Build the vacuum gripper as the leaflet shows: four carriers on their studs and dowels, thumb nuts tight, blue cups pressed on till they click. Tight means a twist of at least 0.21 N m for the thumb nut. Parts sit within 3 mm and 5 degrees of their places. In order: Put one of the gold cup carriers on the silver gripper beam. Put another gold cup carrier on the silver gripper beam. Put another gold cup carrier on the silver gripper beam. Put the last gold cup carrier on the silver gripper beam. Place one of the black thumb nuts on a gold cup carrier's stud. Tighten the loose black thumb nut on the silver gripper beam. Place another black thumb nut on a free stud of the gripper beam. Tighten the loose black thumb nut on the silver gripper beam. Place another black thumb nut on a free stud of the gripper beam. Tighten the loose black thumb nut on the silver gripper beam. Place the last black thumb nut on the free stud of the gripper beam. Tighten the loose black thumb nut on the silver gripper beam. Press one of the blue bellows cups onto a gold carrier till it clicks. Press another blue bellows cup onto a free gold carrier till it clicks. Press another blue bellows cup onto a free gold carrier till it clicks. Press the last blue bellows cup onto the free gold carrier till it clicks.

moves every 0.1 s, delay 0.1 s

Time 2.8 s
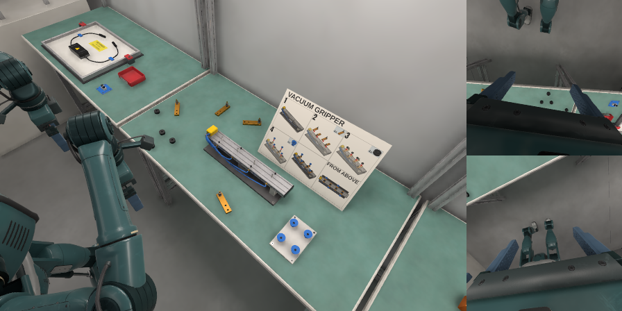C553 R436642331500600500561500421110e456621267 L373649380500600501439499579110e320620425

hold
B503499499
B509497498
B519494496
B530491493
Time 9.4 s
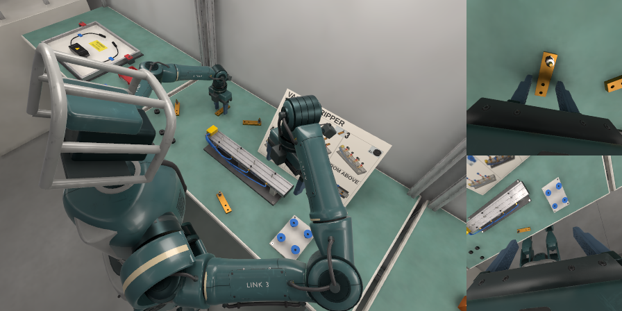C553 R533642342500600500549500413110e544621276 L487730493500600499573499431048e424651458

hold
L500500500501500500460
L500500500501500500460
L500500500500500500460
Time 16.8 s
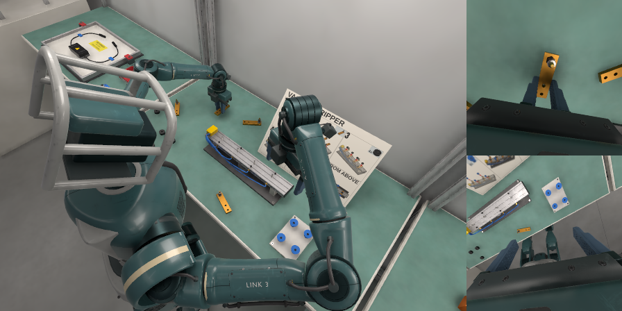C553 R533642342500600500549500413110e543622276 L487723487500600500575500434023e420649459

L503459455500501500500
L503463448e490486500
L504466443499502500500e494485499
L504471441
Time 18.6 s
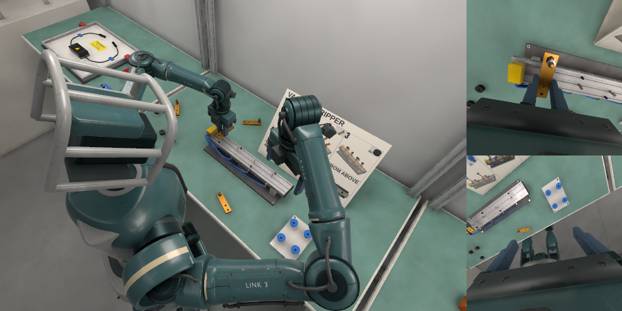C553 R533642342500600500549500413110e543623276 L491704433500600500572500431023e421640459

L500503499
L500505499500501500500
L501505499
L501505499
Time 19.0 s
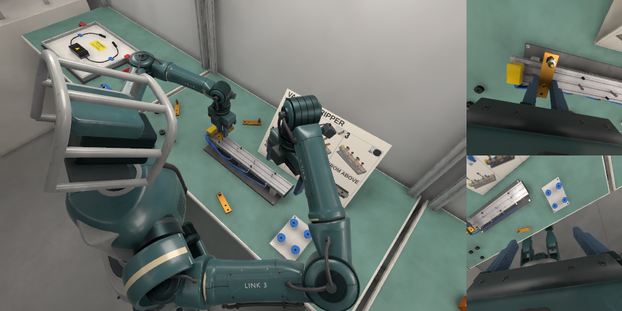C553 R533642342500600500549500413110e543621276 L491706433501600500572500430023e421641459

L500506499
L499506500
L500506500
L500505500
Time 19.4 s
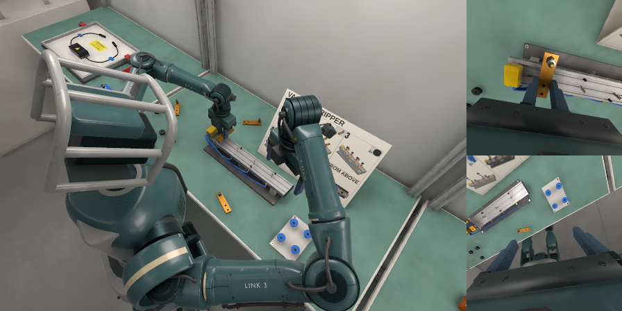C553 R533642342500600500549500413110e543621276 L491708432501600500572499430023e421642459

L500505500
L500505500
L500505500
L500505500
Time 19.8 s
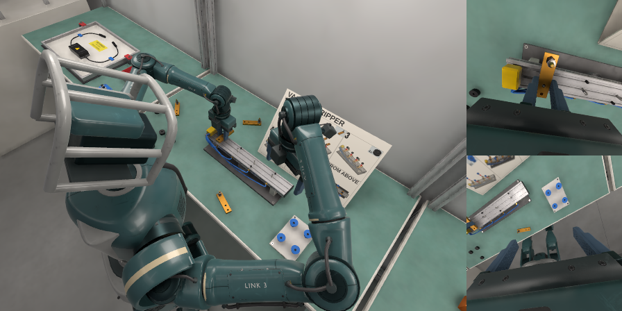C553 R533642342500600500549500413110e543621276 L491710432500600500572500430023e421642459

L500506500
L500506500
L500505500
L500504500
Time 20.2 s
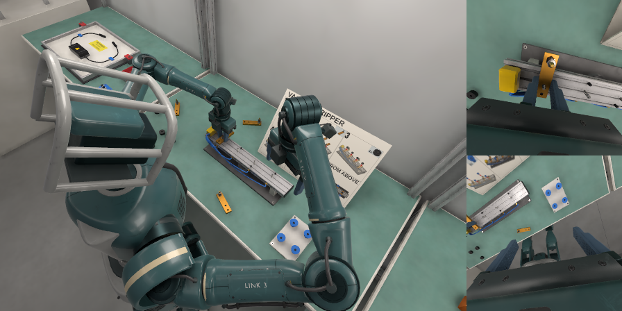C553 R533642342500600500549500413110e543621276 L491713432500600500572500430023e422643459

hold
hold
hold
L500500500
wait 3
L500500500500500500514
L500500500500500500513
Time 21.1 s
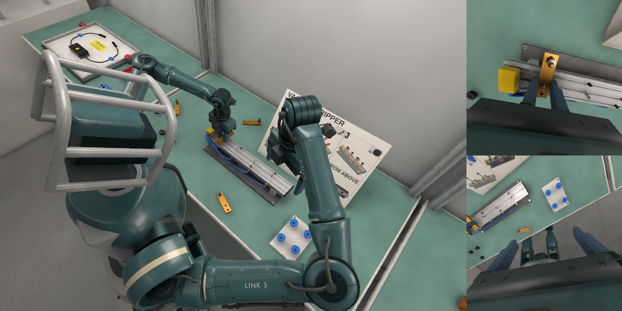C553 R533642342500600500549500413110e543621276 L491713432501600500572500430023e422643459

hold
hold
L500496500
L501485501500501501500
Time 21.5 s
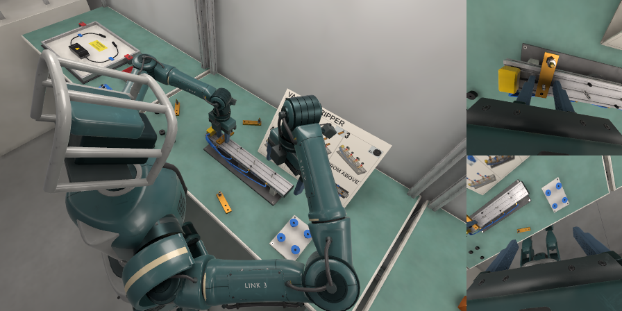C553 R533642342500600500549500413110e543621276 L491713432501600500572500430036e422643459

L504474505500504501500
L512466515499511500500
L522469527499518500512
L530483538500524500500
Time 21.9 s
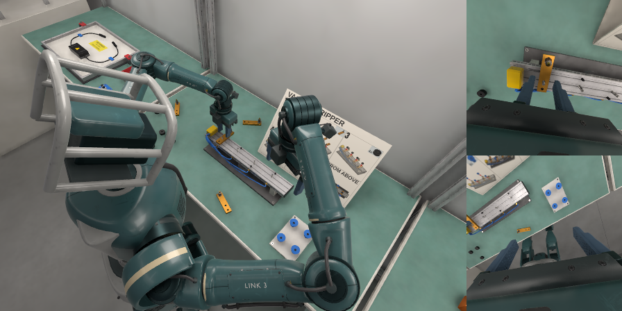C553 R533642342500600500549500413110e543621276 L493703435500600500566500425036e422641459

L536498544500528500500
L537511546500529500500e530504494
L536518545501529499500e534506492
L534522544501528499500e536508489
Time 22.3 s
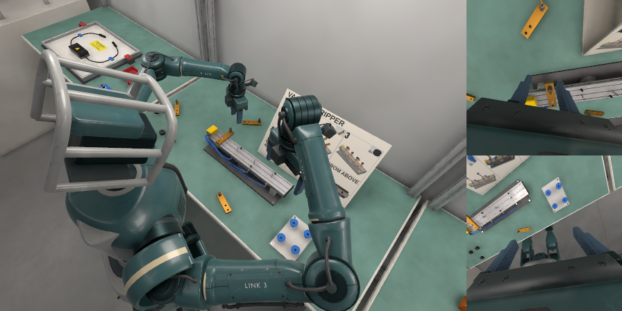C553 R533642342500600500549500413110e543621276 L507701452499600499534499406048e433640457

L532524542501525499500e538515487
L527526534501520499500e534517486
L519528524501515499500
L510527513
